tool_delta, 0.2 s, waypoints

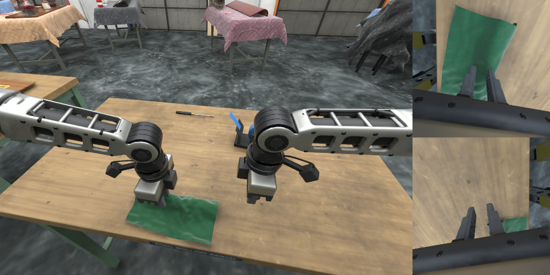R 112 395 223, 0 100 0, -17 0 -99, 21. L -115 437 233, 0 100 0, 17 0 99, 20. Base. Camera 1326, 0 68 73, 100 0 0

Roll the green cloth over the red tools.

R500500500 L500503500500500500501 B500500500
